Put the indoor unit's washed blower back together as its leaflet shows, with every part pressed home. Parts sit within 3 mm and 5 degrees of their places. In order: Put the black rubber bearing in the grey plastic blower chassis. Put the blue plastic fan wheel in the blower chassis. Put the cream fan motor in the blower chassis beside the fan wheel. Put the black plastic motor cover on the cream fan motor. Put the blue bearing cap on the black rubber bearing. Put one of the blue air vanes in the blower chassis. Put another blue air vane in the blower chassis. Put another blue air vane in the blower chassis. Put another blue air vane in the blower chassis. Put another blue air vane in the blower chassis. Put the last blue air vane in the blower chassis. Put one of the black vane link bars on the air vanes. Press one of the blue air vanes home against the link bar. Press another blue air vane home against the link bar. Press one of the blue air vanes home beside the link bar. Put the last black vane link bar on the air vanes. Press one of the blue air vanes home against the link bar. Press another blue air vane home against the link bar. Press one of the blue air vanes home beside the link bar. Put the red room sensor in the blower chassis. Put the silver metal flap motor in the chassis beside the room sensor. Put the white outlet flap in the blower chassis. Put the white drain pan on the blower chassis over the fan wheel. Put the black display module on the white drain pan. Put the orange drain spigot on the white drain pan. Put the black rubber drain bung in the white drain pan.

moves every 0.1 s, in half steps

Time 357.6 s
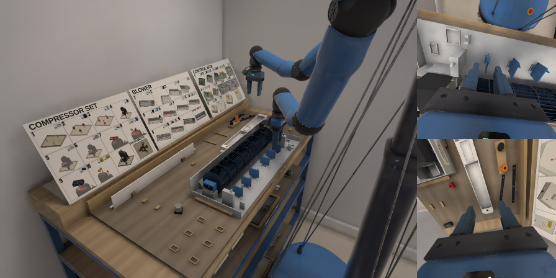C527 R563618614500600500423501564054e604569547 L576649524500600501442500419034e575586443

R501488509500502500493 L479416471
R501490509500502500500 L464422452
R500490510500502500500 L449434438
R500490510500504500500 L443448433500500503500
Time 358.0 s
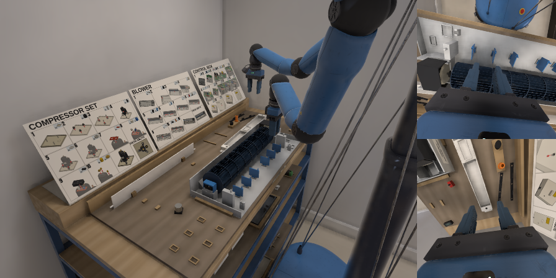C527 R563616617500600499424501565047e603567549 L567631513500600501442501419034e573589435

R500490510 L437462429502500506504
R500490510500502500500 L431474427505500507500
R501488512500502500497 L426480427507498507500
R501490512502504499507 L428482426509498509500
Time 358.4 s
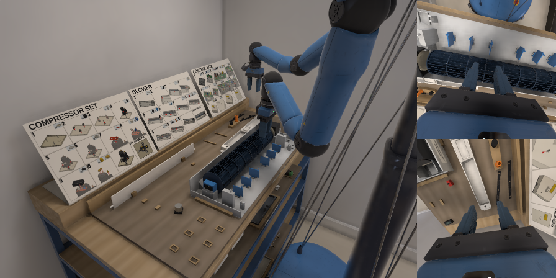C527 R563613620500600499425501567047e603564551 L552625497495600507442503418038e571593422

R501490509 L431482427509500509500
R501490509501502502500 L432478428507500510500
R501490512501502502504 L431474431507498510500
R499488513500502500500 L429474431504498509500
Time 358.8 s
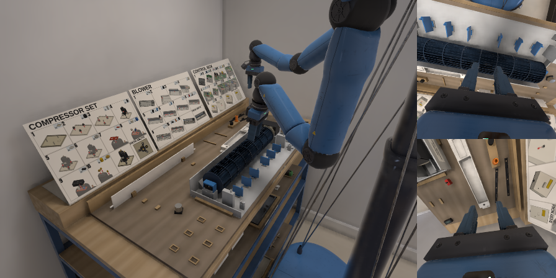C527 R563611622500600500427500568044e602562553 L537619481489599513443504418038e573595409

R499488513500502500500 L426474430503500510500
R501488512500502500500 L426474427501500509500
R501488512500502500500 L428474426501498509500
R499490513500502500500 L428474426503498510500
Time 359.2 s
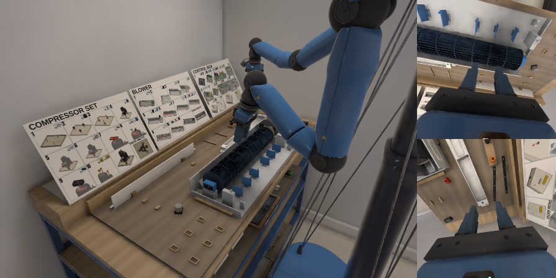C527 R563609625500600500428500569041e602559555 L521613466483597515443503418038e575595403

R498492511500504500497 L428474426503500510504
R498490511 L428476426501500509500
R501490512500502500500 L429478428501498509500
R501492512500502500500 L428480426500498510500
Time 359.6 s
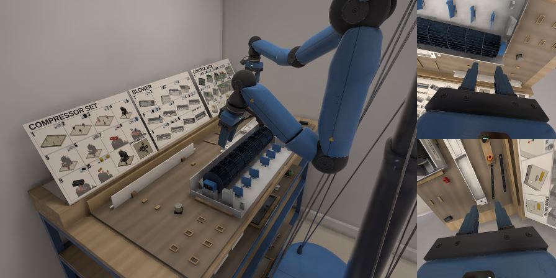C527 R563607627500600500429501571038e601556558 L506608450477596518443501418041e576595403

R500492510 L427478424500500510505
R500492510500502500500 L425474426500500510500
R501492512500504500497 L426472423500498510500
R499490513500504500507 L429476421498498511500
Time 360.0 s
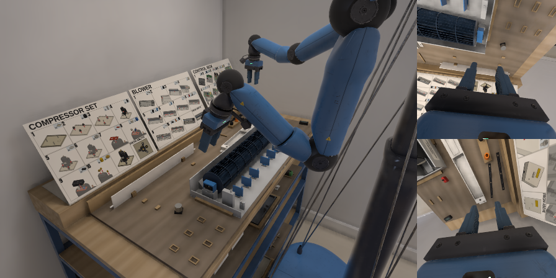C527 R563605630500600500431501572038e600553560 L490602433470594518443498418043e570595405

R500490510500502500505 L430480419497500510500
R503490510502502499500 L433482423496500508500
R503488510 L434482424496498508500
R501490509500502500500 L433482423496498508500
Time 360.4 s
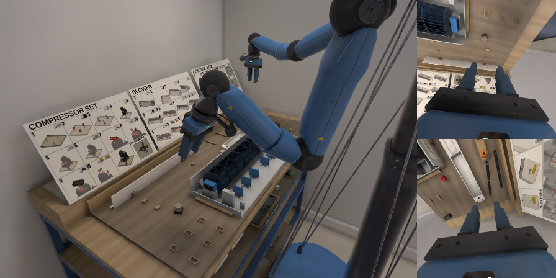C527 R563603632501600500432500573033e600550562 L475598416464592516443493418043e560594405

R500492510500504500507 L433482420495500506500
R498490511 L433484415495498503500
R500490510500502500500 L434486414496498501504
R503490510 L435486419496500501500
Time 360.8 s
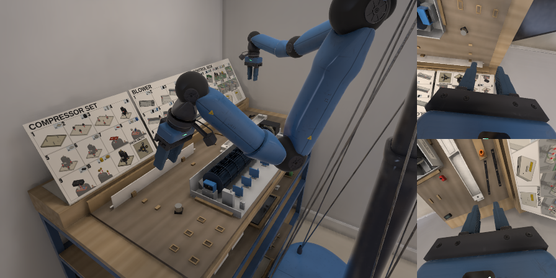C527 R563602635501600500434501575031e599546564 L461595398463592514444489418043e547591400

R502488513501502502500 L434484421496500501500
R501488512 L433482423496498498500
R500490510500502500497 L439482431498498497505
R499492508 L452486446499500496500
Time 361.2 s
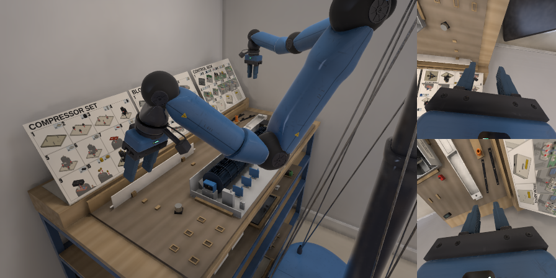C527 R563599637501600500435500576031e599542566 L447591382465593512444489418048e532584393

R501496504500502500500 L467492464499500496497
L487496485
hold
hold
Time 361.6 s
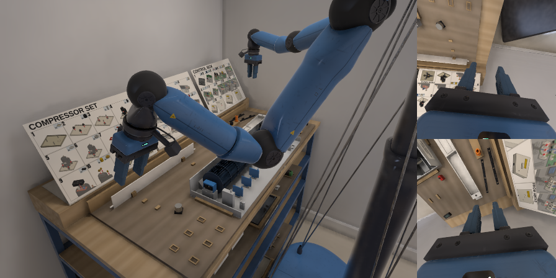C527 R563599637501600500435500576028e599540566 L444591379466593512444490418045e527581390

hold
hold
L499500498
hold
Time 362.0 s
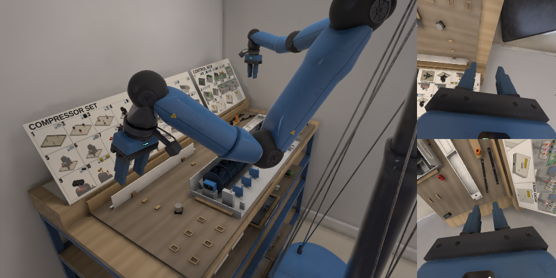C527 R563599637500600500435500576028e599540566 L444591379466593512444490418045e528581390

hold
hold
R501504502 L501504502
R500512500e500512500 L500512500e500514500
R500522500e500528500 L500524500e500526500
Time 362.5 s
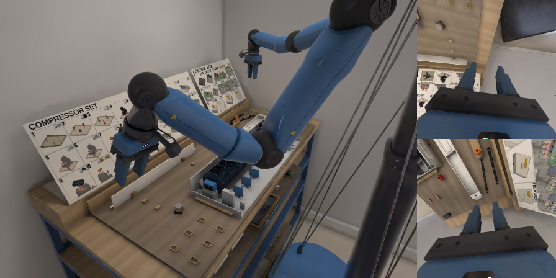C527 R563600638500600500435500576028e599541566 L444592379466593512444490418045e528582390

R499534498e500538500 L500534500e500536500
R500540500e500538500 L500540500e503540500
R500550500e500538500 L500548500e506542501
R500548500e500538500 L500546500e506542501
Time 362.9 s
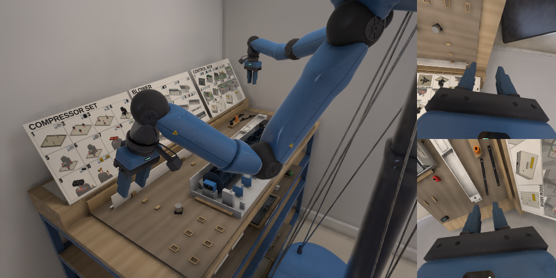C527 R563610637501600500435500576028e599550566 L444602379466593512444490418045e528590391

R500540500e500540500 L502540499e503540500
R500536500e500540500 L502538499e500540500
R502538499e500540500 L500540500e500540500
R500538500e500538500 L500538500e500538500
